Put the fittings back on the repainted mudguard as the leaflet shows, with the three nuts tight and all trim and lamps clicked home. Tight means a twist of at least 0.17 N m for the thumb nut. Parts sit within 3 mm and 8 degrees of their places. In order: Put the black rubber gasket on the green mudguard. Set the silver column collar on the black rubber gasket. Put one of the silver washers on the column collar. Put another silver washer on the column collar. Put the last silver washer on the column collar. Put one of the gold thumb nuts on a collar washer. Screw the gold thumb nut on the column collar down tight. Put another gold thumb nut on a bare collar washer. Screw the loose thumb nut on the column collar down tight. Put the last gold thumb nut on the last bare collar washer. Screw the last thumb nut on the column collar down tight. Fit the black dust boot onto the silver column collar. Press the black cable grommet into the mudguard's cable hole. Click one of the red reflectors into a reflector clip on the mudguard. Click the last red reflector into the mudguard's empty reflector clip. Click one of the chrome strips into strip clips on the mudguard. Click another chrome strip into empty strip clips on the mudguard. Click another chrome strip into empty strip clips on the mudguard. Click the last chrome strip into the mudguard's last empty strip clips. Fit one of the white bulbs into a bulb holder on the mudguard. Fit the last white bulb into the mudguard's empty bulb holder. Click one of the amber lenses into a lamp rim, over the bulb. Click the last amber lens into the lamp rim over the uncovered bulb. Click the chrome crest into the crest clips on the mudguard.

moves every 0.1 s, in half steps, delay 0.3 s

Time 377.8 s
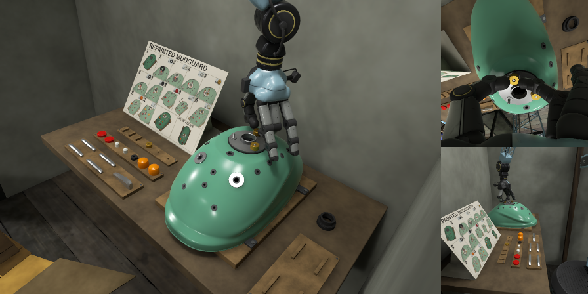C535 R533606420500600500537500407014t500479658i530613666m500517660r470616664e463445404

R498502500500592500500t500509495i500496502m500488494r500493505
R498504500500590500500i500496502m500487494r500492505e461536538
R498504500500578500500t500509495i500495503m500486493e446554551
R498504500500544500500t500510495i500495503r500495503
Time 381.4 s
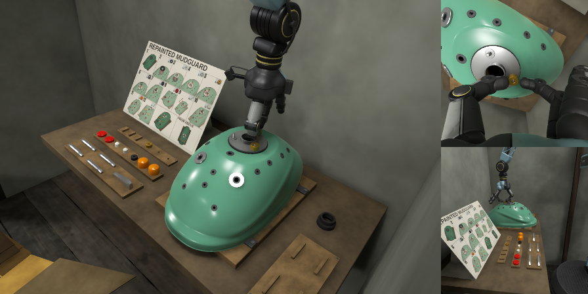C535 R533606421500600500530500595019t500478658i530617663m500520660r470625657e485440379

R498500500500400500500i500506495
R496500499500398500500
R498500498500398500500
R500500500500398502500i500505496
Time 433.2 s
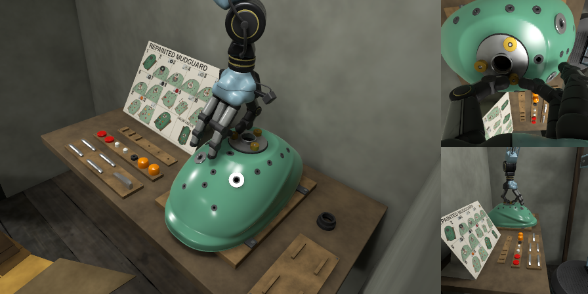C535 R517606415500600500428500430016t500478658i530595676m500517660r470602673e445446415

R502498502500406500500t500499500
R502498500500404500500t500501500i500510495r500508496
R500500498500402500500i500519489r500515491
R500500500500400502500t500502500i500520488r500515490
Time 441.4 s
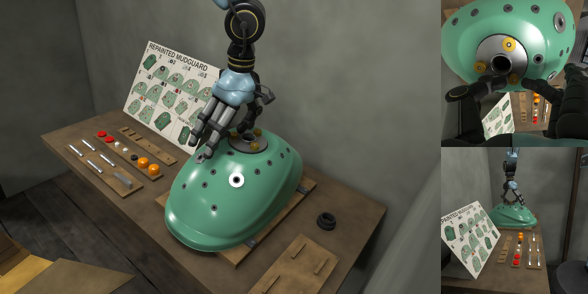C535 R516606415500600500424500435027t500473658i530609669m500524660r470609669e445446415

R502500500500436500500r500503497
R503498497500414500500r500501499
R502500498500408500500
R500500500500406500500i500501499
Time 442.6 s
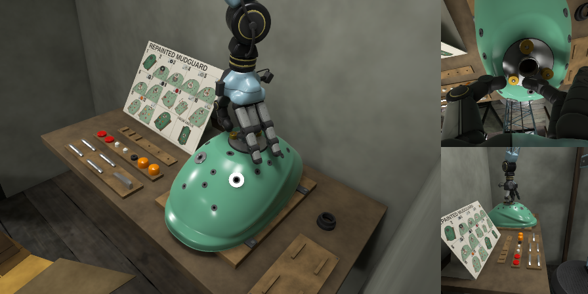C535 R517606415500600499565499424028t500473658i530623658m500524660r470625657e462436399

R498500500500394500500
R500500502500394500500
R498500502500394502500
R498500500500394502500
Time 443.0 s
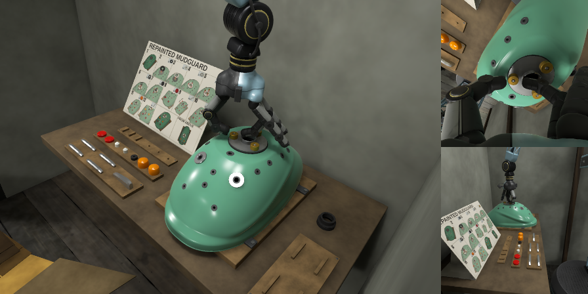C535 R517606415500600499600500497028t500473658i530623659m500525660r470625657e470434390

R500500500500394502500
R498500500500394500500
R498502500500394500500
R498502498500396502500
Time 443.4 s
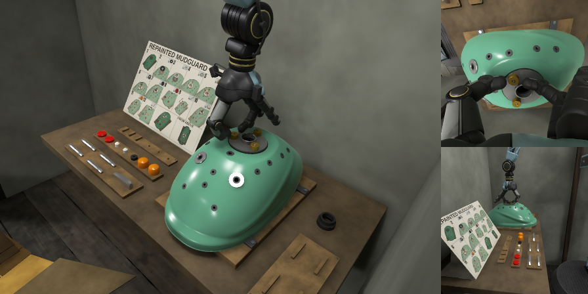C535 R517606415500600500570500572028t500473658i530623659m500525660r470625657e478433382

R500508498500420502500
R500514500502452500500t500502500i500502498m500499500
R498512502500480500500t500505500m500495500
R500504500500498500500
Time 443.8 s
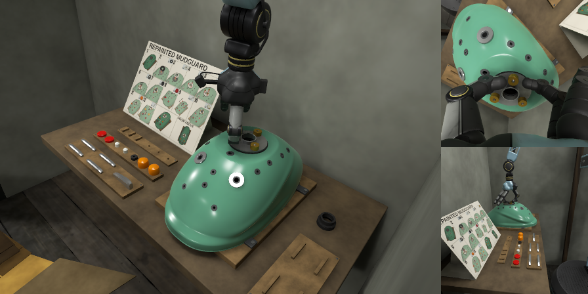C535 R517606415500600499495501600028t500473658i530623659m500525660r470625657e485434373

R500500500500506500500t500504500m500495500
R500498500500508500500t500498500m500495500
R500498500500506500500m500495500
R500498500500508500500t500501498m500497498
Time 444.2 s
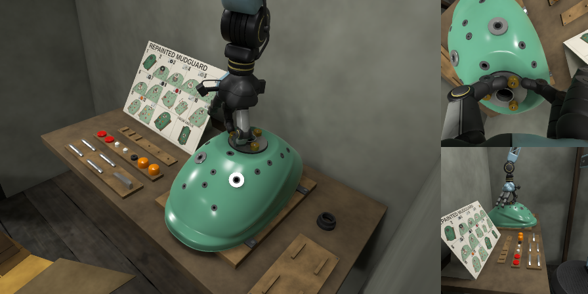C535 R517608415500600500473500596022t500476658i530622659m500521660r470625657e487436371

R502500500500524500500t500510495i500499500m500488493r500496504
R502500500500542500500t500516492i500496503m500479486r500493506
R502500500500552500500t500516491i500493506m500475484r500493506
R502498500500554500500t500516492i500494505m500475485r500492506
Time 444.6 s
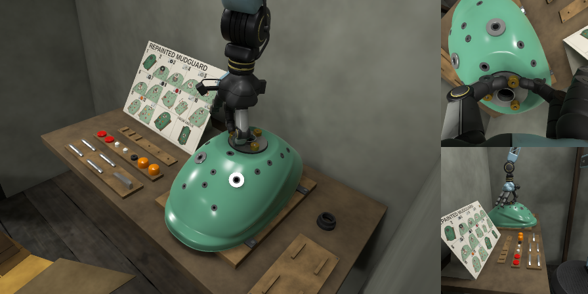C535 R517608415500600500479500598020t500475658i530622660m500518661r470625657e487436372

R502496500500552500500i500495503r500492506
R502496500500552500500i500496503r500492506
R502498500500552498500i500497502r500492505
R502498498500550498500t500513494m500480489
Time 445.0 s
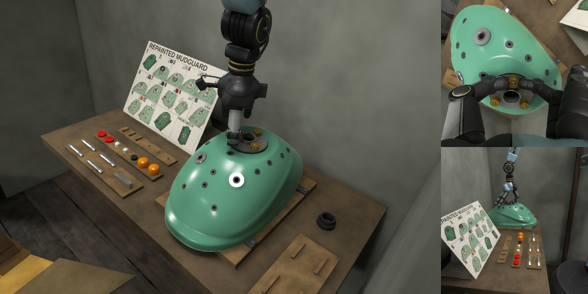C535 R517608415500600500515500599014t500479656i530614666m500516659r470617663e484436376

R502498498500534500500t500505498m500492496r500501499
Rt500499500m500499500r500506496
Rm500500499
R500500500t500499499m500500499r500503498
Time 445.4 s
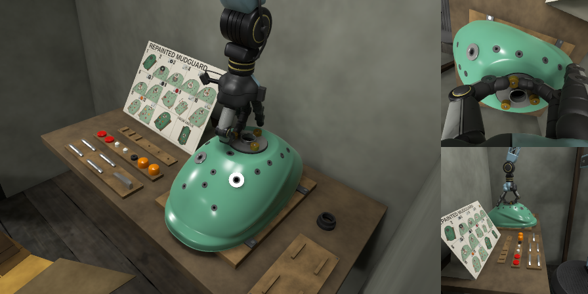C535 R517608415500600500551500586014t500479657i530608670m500516659r470607670e481435380

Rt500499499m500500499
Rt500498499m500502499
Rt500495501i500505497m500506500r500504497
Rt500494501i500511492m500507500r500508494
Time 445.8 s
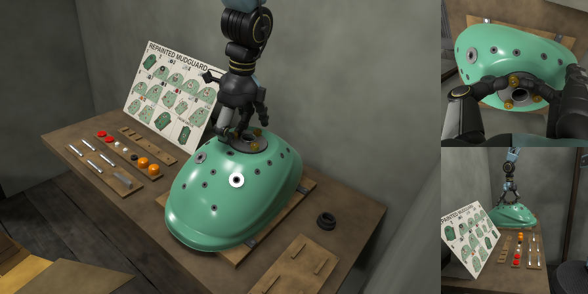C535 R517608415500600500556500583018t500476657i530608670m500518660r470613667e480435380

Rt500497501i500509493r500509493
Rt500500501m500502500r500508494
Rt500501500i500506494r500505496
R500500500500496500500i500507494r500503497
R498500500500472500500t500501500
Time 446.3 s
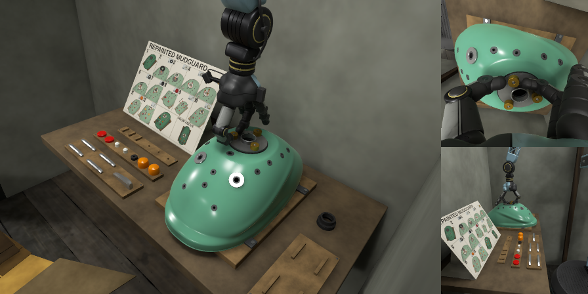C535 R517608415500600500556500583029t500472658i530616665m500524660r470619662e480435380

R498498500500442500500i500504497
R498498500500426500500r500504496
R498500500500424500500r500505496
R498502498500424500500
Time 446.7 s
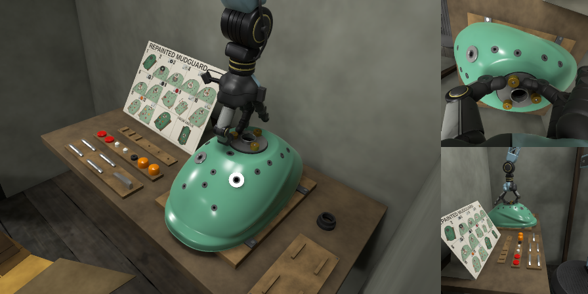C535 R517608415500600500548500588029t500473658i530623658m500525660r470622660e481435379

R500500498500428500500t500501500
R500500500500456500500t500505500m500496501
R500500500500490500500
R500500502500506500500m500495500
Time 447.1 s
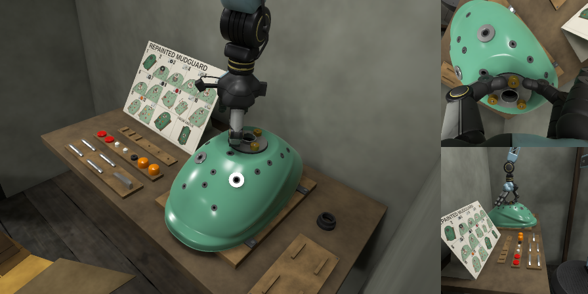C535 R517608415500600500492500600028t500473658i530625657m500525660r470623658e486435373

R500498502500508500500t500499500m500495500
R500498500500506500500m500495500
R500500500500508500500m500495500
R500500500500524500500m500499500
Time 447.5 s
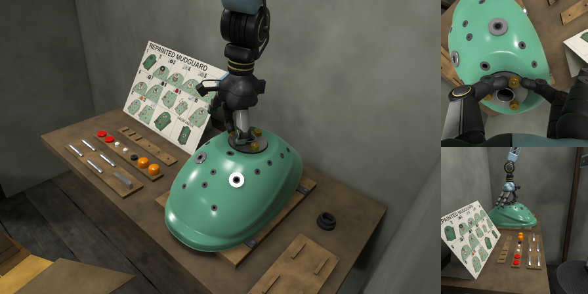C535 R517608415500600500475500597021t500477658i530625657m500521660r470625657e487436371

R502500500500544500500t500506497i500498501m500491495r500498502
R502500500500552500500t500513494i500495504m500482489r500494505
R502500500500552500500t500517491i500492506m500474483r500493506
R502498500500552500500i500492506r500492506
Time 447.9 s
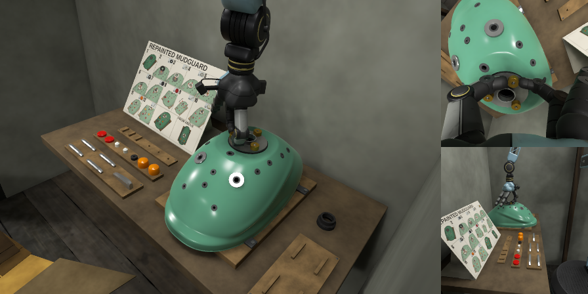C535 R517608416500600500485500599019t500475658i530625657m500517661r470625657e486436372

R502498498500552500500t500517491i500492506r500492506
R503498497500552500500i500492505r500492506
R503498497500550500500t500513494m500479488
R502498500500532500500t500504498i500501500m500491496r500501499
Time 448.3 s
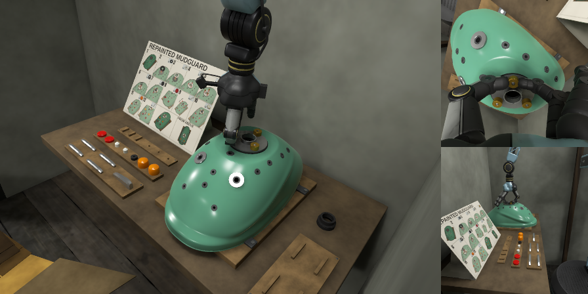C535 R517608416500600500524500597015t500478657i530617663m500516659r470618662e483435377

Rt500499500i500505497m500499500r500505496
Ri500505497m500500499r500505496
Rt500499499m500501499
Rt500499499
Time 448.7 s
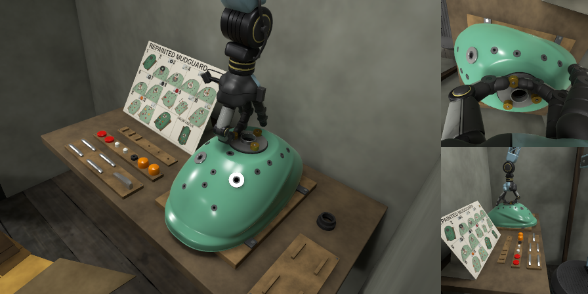C535 R517608415500600500555500584014t500478657i530611667m500516660r470611668e480435380

Rt500497500m500502500
Rt500494501i500503498m500507500r500503498
Rt500494501i500506495m500508500r500505496
Rt500497500i500507494m500505500r500506495
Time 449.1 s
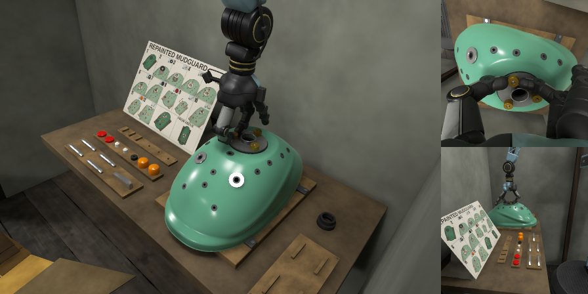C535 R517608415500600500555500583019t500476657i530615665m500518660r470616664e480435380

Rt500501500i500506495r500505496
Rr500504497
R500500498500498500500i500503498r500502498
R498500500500472500500
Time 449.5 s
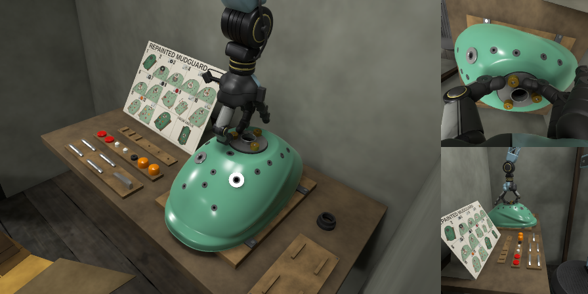C535 R517608415500600500555500583030t500471657i530621660m500525660r470621660e480435380

R498500500500442500500
R500500500500426500500
R498500500500424500500r500503497
R498500500500424500500r500503497
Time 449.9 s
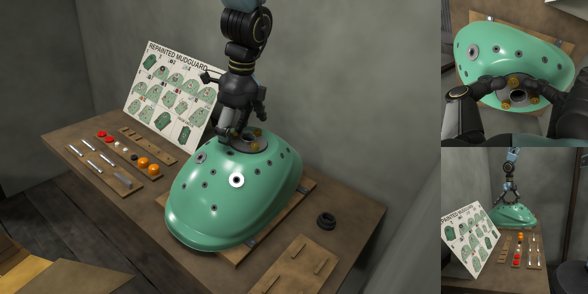C535 R517608416500600500542500591029t500473658i530625657m500525660r470621660e481435379

R498500498500428500500t500501500m500499500r500505495
R500500498500458500500t500504500m500496500
Rt500505500
R500500502500504500500m500496500
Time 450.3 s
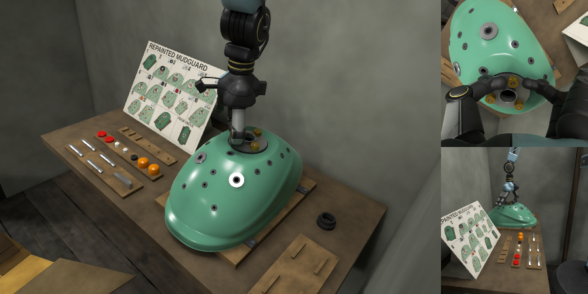C535 R517608416500600500485500599029t500473658i530624658m500525660r470619662e486436373

R500500502500508500500t500503500m500496500
Rt500498500m500496500
Rm500496501
Rm500496501
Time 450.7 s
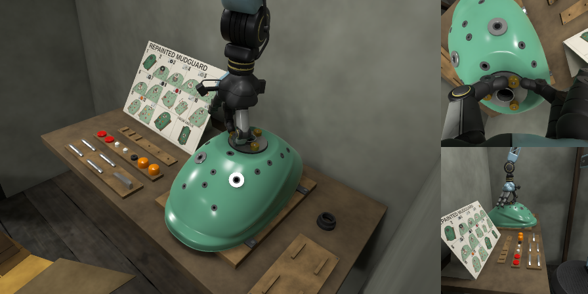C535 R517608415500600500475500597021t500477658i530624658m500521660r470619662e487436371

Rm500495500
Rt500506498i500499500m500493496r500504496
R500500498500502500500t500513494i500496503m500483489r500501499
R502500498500508500500t500518491i500493506m500476483r500497502
R502500500500524500500i500493505r500495504
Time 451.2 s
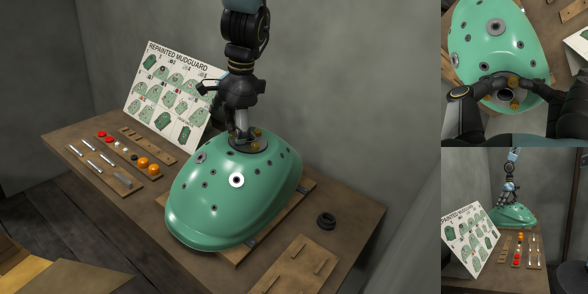C535 R517608416500600500477500597019t500475658i530624658m500516661r470619662e487436372

R502498500500542500500t500517492i500494504m500475484r500495504
R502498500500552500500i500495504r500497502
R502498500500554500500i500492505m500474484r500498501
R502498500500554500500i500492505r500498501
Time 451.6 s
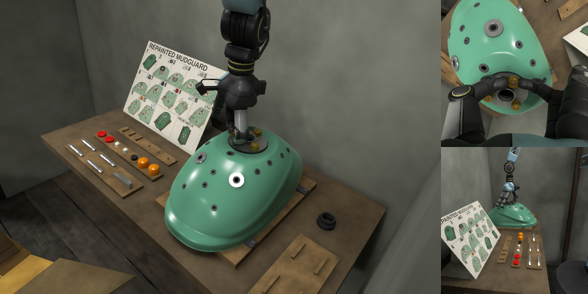C535 R517608416500600500485500599015t500478657i530615665m500516659r470613667e487436372

R502498500498554500500i500495503r500496502
R502500500498554498500t500516491i500495503m500474483r500495503
R503500497500552498500i500496502r500494503
R505500497500534500500m500475484r500494503
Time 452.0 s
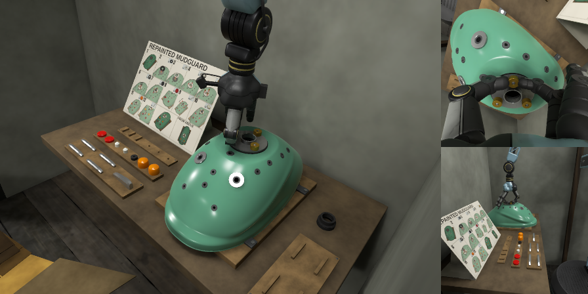C535 R517608415500600501524499597015t500478658i530606671m500516660r470609669e484435376

hold
Rt500515492i500497501r500494503
hold
Rt500512494m500480488r500495502
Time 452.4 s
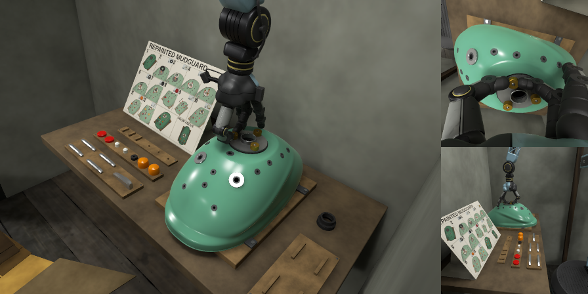C535 R517608416500600500555500584014t500478657i530601674m500515660r470604672e480435380

Rt500505498i500501500m500492496r500499501
Rt500499500i500502499m500499500r500501500
Ri500502499m500501500
hold
Rt500499499m500500499
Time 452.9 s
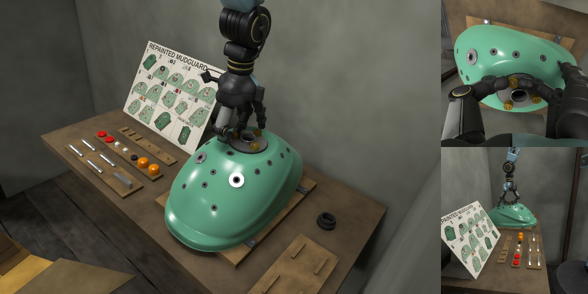C535 R517608416501600501555499583014t500478658i530598675m500516660r470602673e480435380

Rt500498499m500502499r500500499
Rt500494499i500507496m500508499r500503498
Rt500493501i500515491m500509500r500511492
Rt500496501i500516490m500506500r500516489
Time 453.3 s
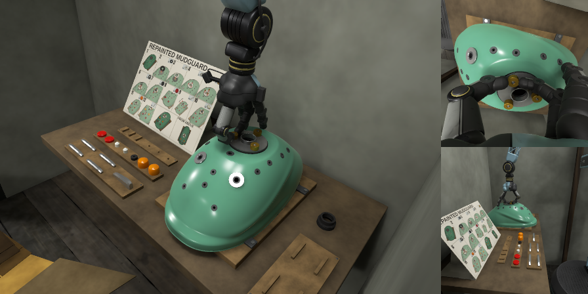C535 R517608415500600500556500583018t500476658i530600674m500517661r470604672e480435380

Rt500500501i500516489m500502500r500515489
Rt500503500i500511491m500499500r500511492
R498498500
R498484500i500504496r500503497
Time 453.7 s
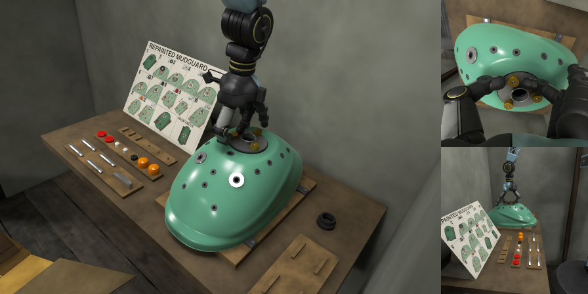C535 R517608415500600500556500583031t500471658i530613667m500525660r470613666e480435380

R500468498t500499500m500502500
R511466495500502500500t500495500m500506500
R525472492t500491500i500501499m500509500
R544480484500504500500
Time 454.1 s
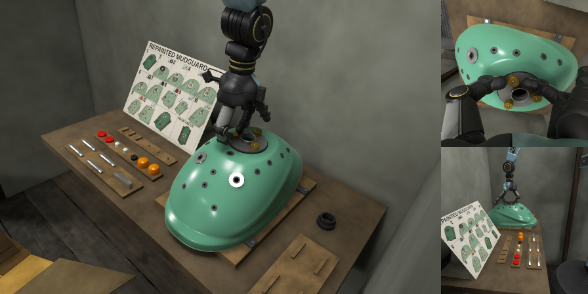C535 R517607415500600500556500583028t500473658i530623658m500524660r470624658e480434380

R562484476500508500500
R581492469500510500500
R592502465500508500500
R596516464500508500500
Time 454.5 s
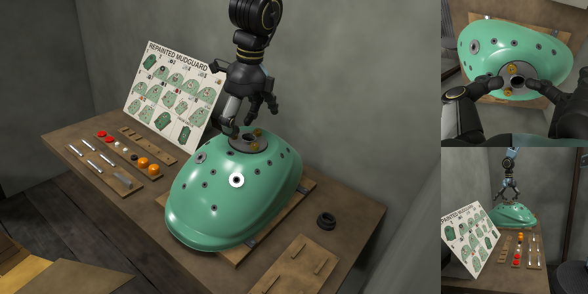C535 R522601414500600500557500582042t500467658i530624657m500532660r470624657e480430376

R592526463500510500500
R586540464500510500500
R585552466500510500500
R581562469500510498500
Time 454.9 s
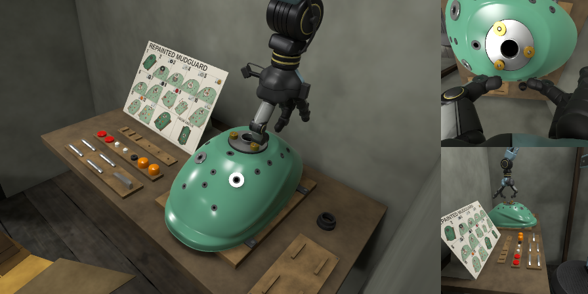C535 R542601406500600500563500578046t500464658i530624657m500534660r470624657e489436369

R578566472502510498500
R570570476502510498500
R566574475502510498500
R563576478502510498500
